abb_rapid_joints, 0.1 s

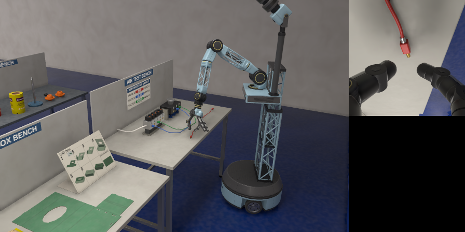R joints -10 53 24 113 -116 3 -19, 622 391 84, 18 37 -91, -91 41 -1, 28, tips 0 -27 176, 30 125 157, 0 25 178, -30 122 159. Torso joints 679. Base. Camera 537 3015 1247, 9 -92 -37, -99 -10 2
MoveAbsJ [-9.9,52.5,24.0,112.9,-115.7,3.1,-18.7], vmax, fine, tool0;
g_MoveTo 28.3;
Set_thumb [0.0,-27.0,175.9];
Set_index [30.3,124.5,156.9];
Set_middle [0.0,24.6,178.1];
Set_ring [-30.3,122.1,159.3];
Set_torso [678.8];
Set_base [0.0,0.0,0.0];

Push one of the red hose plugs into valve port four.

MoveAbsJ [-11.6,52.7,19.5,111.0,-119.0,-5.2,-24.0], vmax, fine, tool0;
g_MoveTo 28.6;
Set_thumb [0.0,-27.7,175.9];
Set_index [30.3,123.9,157.7];
Set_middle [0.0,25.4,177.5];
Set_ring [-30.3,125.5,156.1];
